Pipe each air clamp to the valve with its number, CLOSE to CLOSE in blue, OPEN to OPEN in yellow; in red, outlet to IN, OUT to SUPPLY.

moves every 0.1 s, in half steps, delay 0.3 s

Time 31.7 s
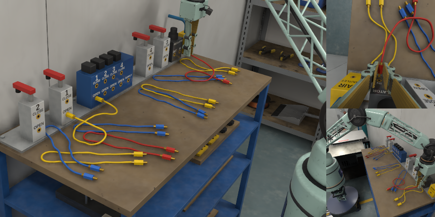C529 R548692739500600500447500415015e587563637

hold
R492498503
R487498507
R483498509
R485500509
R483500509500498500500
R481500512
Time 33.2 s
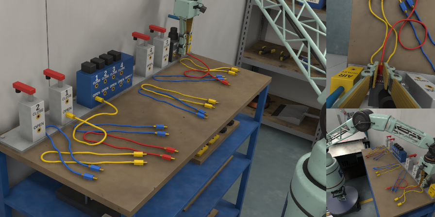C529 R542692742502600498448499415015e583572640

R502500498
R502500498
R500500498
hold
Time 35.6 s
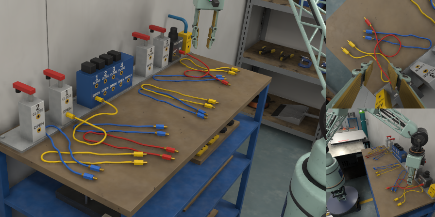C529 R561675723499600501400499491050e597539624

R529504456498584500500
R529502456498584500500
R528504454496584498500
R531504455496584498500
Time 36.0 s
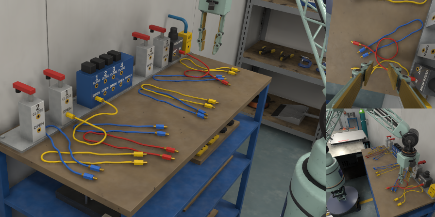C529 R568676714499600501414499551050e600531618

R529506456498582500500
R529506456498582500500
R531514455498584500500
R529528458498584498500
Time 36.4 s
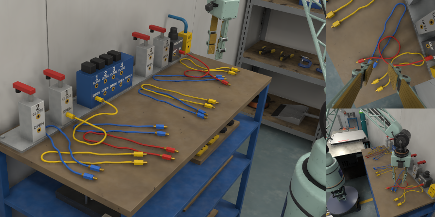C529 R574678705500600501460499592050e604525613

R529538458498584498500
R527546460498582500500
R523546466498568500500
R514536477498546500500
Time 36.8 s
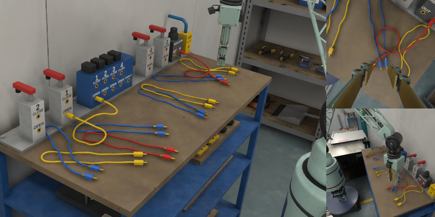C529 R580682696500600501520499598050e607520609

R507520485498526498500
hold
hold
hold
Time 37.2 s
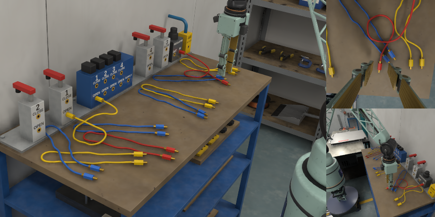C529 R584690689499600501560500580050e608521610

R502512498500496500471
R504524496500494500500
R504536496500494500500
R504538496500494500500
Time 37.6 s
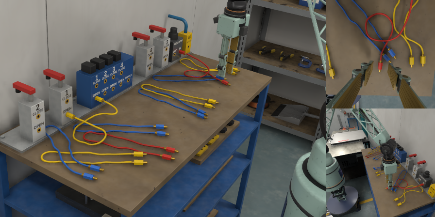C529 R584691689500600500562500579050e608521610

R504536498
R502528500
R498516502
R494510504500500500504
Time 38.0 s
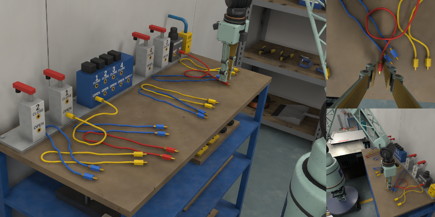C529 R585698688500600500558500581021e607524613

R492504505
R491502507
R494500502
R500500498
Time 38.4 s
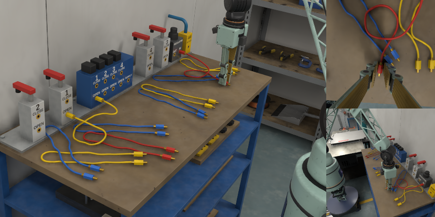C529 R585701689500600500558500581021e606526616

R504500498
hold
hold
hold
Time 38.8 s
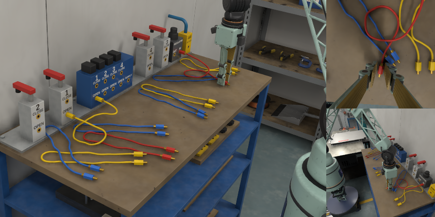C529 R584701689500600500558500581025e606527616

R496500502
R494500502500500500475
R494500502
hold
hold
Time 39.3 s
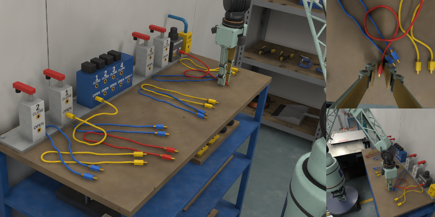C529 R584701689500600500558500581025e606527616

hold
hold
hold
hold
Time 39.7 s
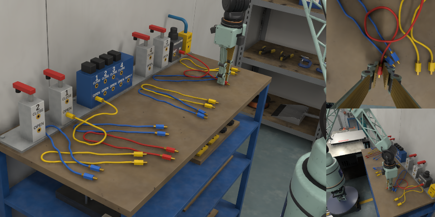C529 R583701690500600500558500581015e605527616

R500494500500498500500
R500486502500494500500
R499470508500482500500
R497456516500468500500
R492440529500446500500
R489430541500428500500
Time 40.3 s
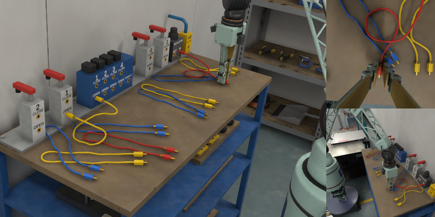C529 R583699690500600500555500583015e606526616

R488430547498418500500
R488434549498416500500
R488442551500416500500
R486448553502416500500
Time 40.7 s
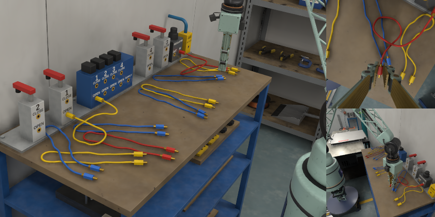C529 R582686697500600500515500599015e607523612

R486458553500418500500
R485472557500416500500
R485484559500416502500
R485498561502416502500
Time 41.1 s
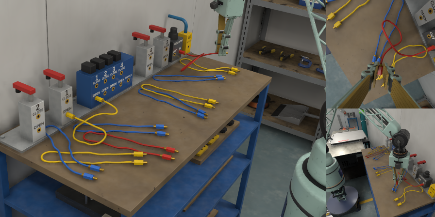C529 R579674707500600500455500589015e607523613

R485504563502416502500
R483510566502416502500
R483512568502416502500
R483512566502416502500
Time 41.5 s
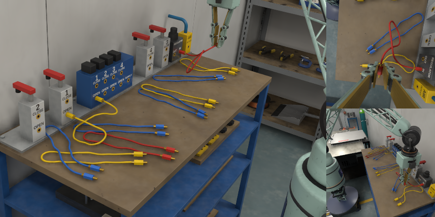C529 R576671719500600499412501547015e605530619

R483510566504416502500
R483510566504416502500
R483512566504418502500
R481516566502418502500
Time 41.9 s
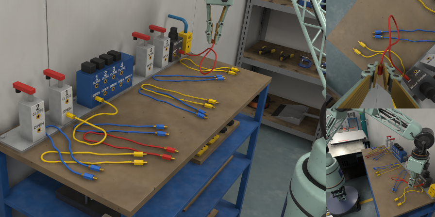C529 R572672733500600498401500487015e603542629

R479524562502424500500
R476536556504438500500
R472552546504458502500
R471564534504478502500
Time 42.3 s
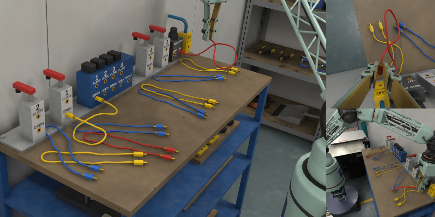C529 R568674746500600498426499432015e600556638

R472566524504490502500
R477554516
R485538511
R491522507
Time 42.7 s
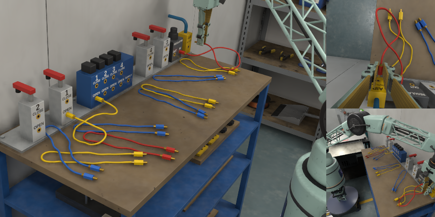C529 R562685755500600498447499415015e596573646

R496510502
hold
hold
hold
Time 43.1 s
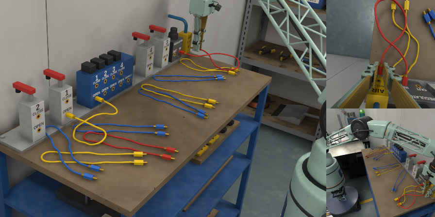C529 R559692757500600500448500415015e594580648

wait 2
R498502500502500504500
R498502500505500508500
R498502500507500511500
R498500502507500511500
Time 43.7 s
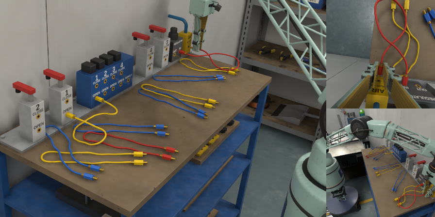C529 R559692757500600500448500415015e594579648

hold
hold
hold
R500500500500500500500
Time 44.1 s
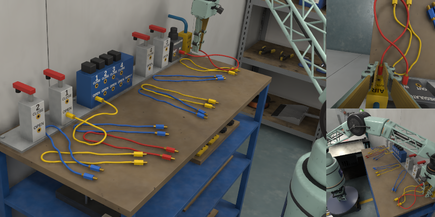C529 R559693757493600504448500415015e597574646

R500500500
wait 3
R496500500
R494500502
R490500505
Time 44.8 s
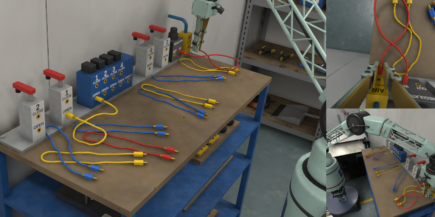C529 R559693757492600505448500415015e597573646

R489500507
R487500509
R487500509
R489502507
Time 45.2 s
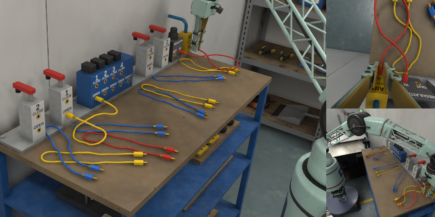C529 R557693758492600504448500415015e597574646

hold
hold
hold
R493500507
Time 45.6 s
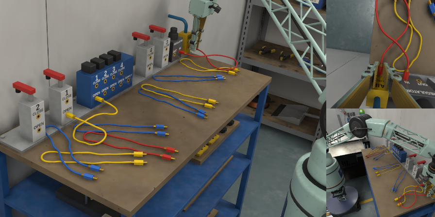C529 R556693759493600504448500415015e595577647

R487500509
R481500512
R479502514
R481502512
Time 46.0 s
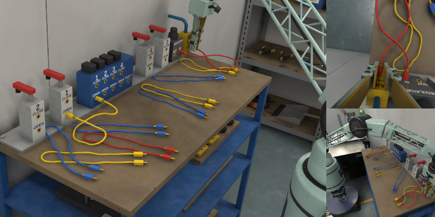C529 R555693759493600504448500415014e595577647

hold
R487500509
hold
R489500509
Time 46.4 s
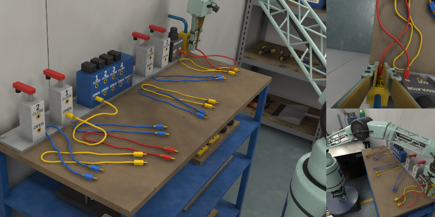C529 R554693760494600503448499415014e594581648

R494500502
R502500498
R504500496
hold
hold
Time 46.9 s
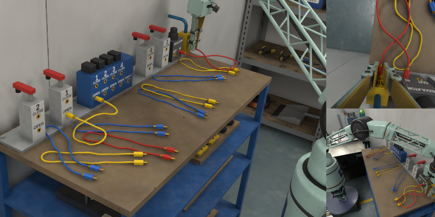C529 R554693760493600504448500415014e594580648

R500500498498500500510
hold
hold
hold
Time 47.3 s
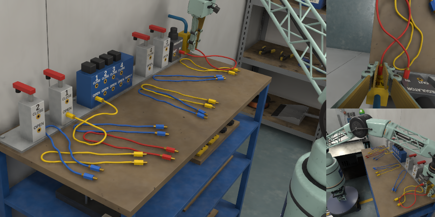C529 R554693760493600505447500415014e595577647

R502498500
R502492498
R504484498
R513466491
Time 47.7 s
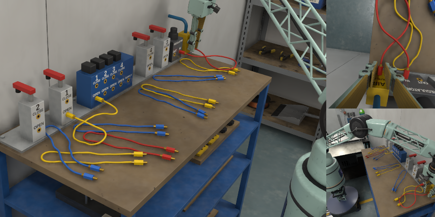C529 R554693760493600505447500415025e595578647

R525450484500504500500
R535434467500514500500
R540434449500526500500
R536446423498546498500
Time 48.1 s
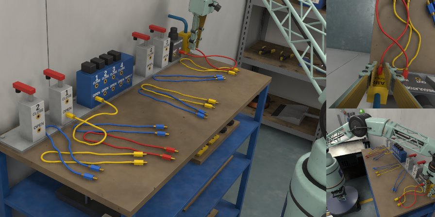C529 R556690759493600504447500415025e596574646

R527462406496564498525
R512484401496572496500
R504496401494572496500
R498502402492572497500
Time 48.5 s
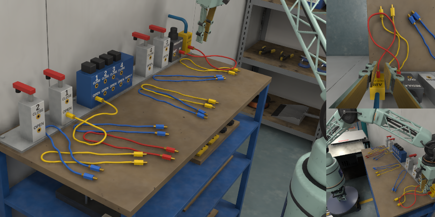C529 R564677749493599507432500427025e601553636

R498504404492574499500
R498504402494576498500
R498504400492576499500
R498502400492576499500
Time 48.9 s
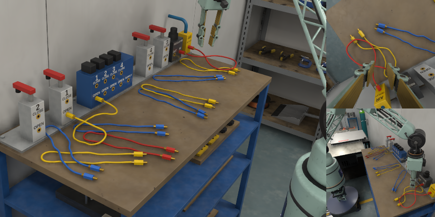C529 R566675728497600508404500471048e601535622

R498504402492576499500
R498504400492576501500
R500504402494574500500
R500504400494576500500
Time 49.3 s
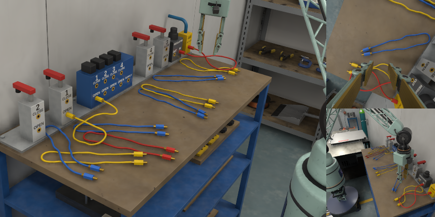C529 R566676708500600507404499526050e599524611

R496502396494578500500
R498504398492578503500
R500506398494578502500
R500508398494578502500
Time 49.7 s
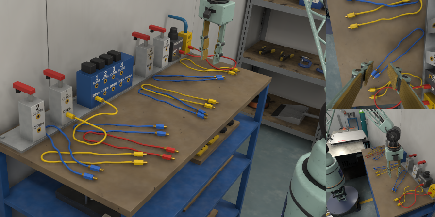C529 R566677686502600505432498573050e599515600

R498518400494578502500
R498530404494576502500
R497544418496566502500
R499550436496550502500
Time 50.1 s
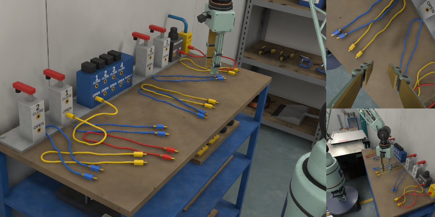C529 R566678665502600503484498599050e599507590

R501544458496534502500
R500532476496520502500
R499516488498510500500
R500506496498504500500
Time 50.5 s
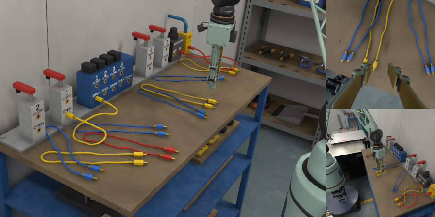C529 R566686647500600502531498595050e597505586

hold
hold
R500502500500498500479
R500510500
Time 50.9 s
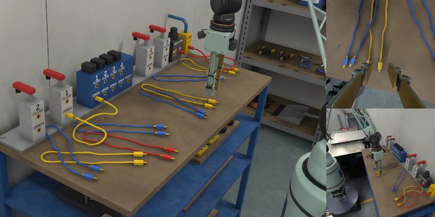C529 R566691644500600501541499591050e596507587

R500520498500498500500
R500532500500496500500
R500538500500494500500
R500536500
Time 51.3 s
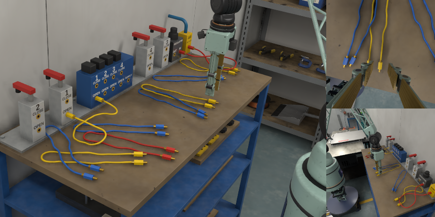C529 R566691644500600501540500592048e596507587

R500530500
R500518500
R500512500
hold
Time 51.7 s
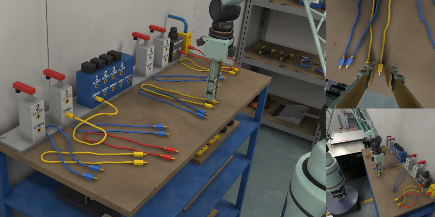C529 R566699644500600500538500593029e593511592

R500502500
hold
R500500500500500500472
hold
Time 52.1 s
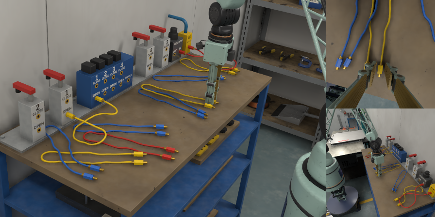C529 R566701644500600500538500593029e592513594

hold
hold
hold
hold
hold
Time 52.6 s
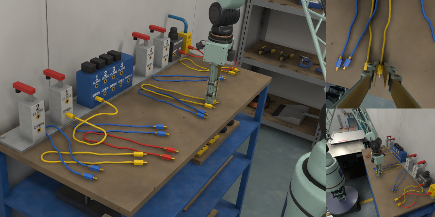C529 R566701644500600500538500593016e592513594

hold
R500494500500498500500
R498486500500494500500
R493472507500480500500
R483460513500462500500
R470448524498440500500
R459444533498422500500
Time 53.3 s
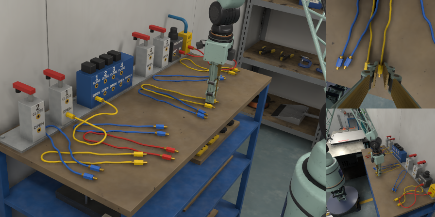C529 R566700644500600500536500593015e592512593

R453448540500414500500
R451454540500412500500
R451462538500414502500
R451472540500414502500
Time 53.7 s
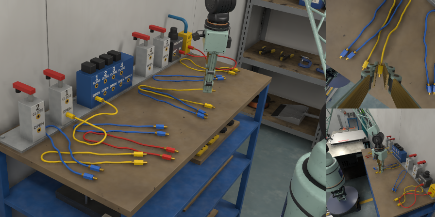C529 R560690648500600500496500600015e593509589

R453482540500414502500
R451492540502414502500
R451500540502414502500
R449504540502412502500
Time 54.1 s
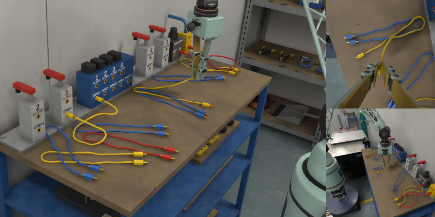C529 R550681656500600499437501578015e590510588

R451506540500412502500
R451504540500414502500
R451504540502414502500
R451506540502414504500
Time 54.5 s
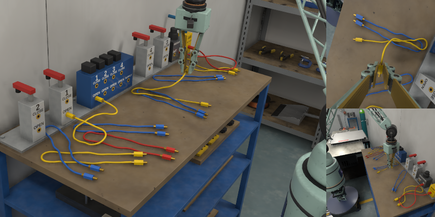C529 R540681664501600499403501524015e584515592

R449510540502414502500
R445516543502416502500
R445526541502428502500
R449536538502444502500
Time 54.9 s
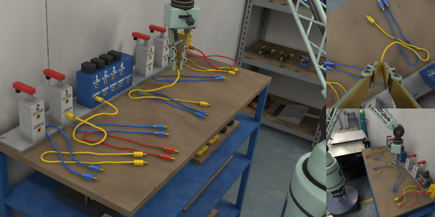C529 R529682673501600499408500462015e578522598

R460540529502464504500
R470538521502480504500
R483524511
R490514505502498502500
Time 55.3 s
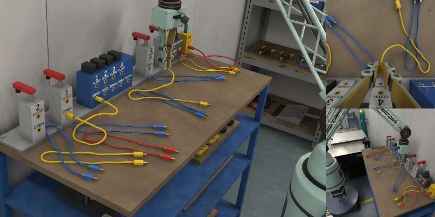C529 R518686681502600499440500420015e571532604

hold
hold
hold
hold
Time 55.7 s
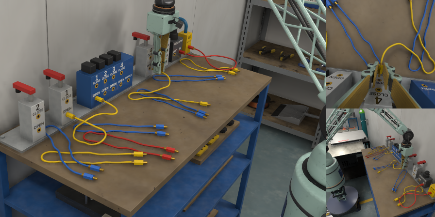C529 R513692684500600499447500415015e567537607

R494500502
R489498507
R485500509
R487500509
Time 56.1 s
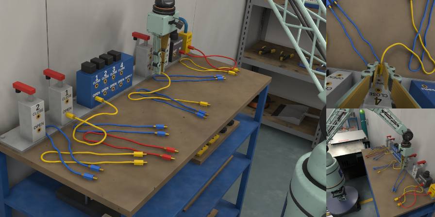C529 R513692684500600500447500415015e567537607

R485500509
R481500512
R475502516502498502500
R475502516
